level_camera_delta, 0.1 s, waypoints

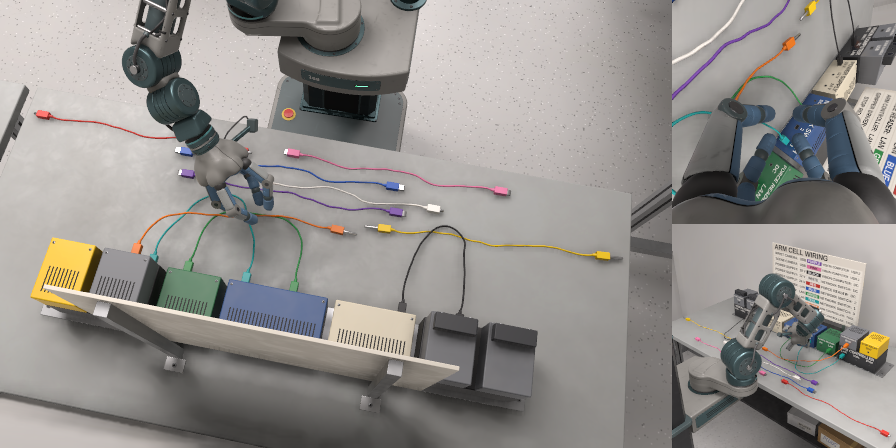R -151 1133 438, 50 70 -51, -15 -51 -85, 39, tips 0 -29 157, 29 0 157, 0 29 157, -29 0 157. Base. Camera 1248, 1 94 34, 100 -1 0

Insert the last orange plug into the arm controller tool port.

R559513502500474499501t500500499i499500500m500500500r500500500 B500500500
